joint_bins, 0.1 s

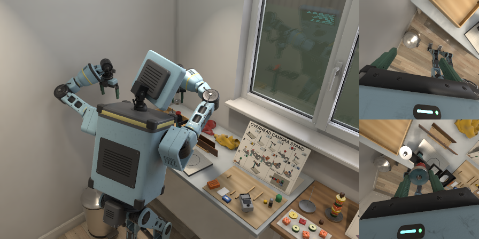R joints 131 9 -84 79 106 -102 48, 483 0 399, 1 -1 -100, 41 -91 2, 47. L joints 160 82 -106 119 -68 115 -139, 333 420 405, 0 1 -100, 1 -100 -1, 110. Torso joints 448. Base. Camera -996 -820 1370, 73 40 -55, 48 -88 0

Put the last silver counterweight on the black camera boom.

124 118 125 114 125 131 125 86 127 128 127 128 128 127 128 255 129 128 128 128
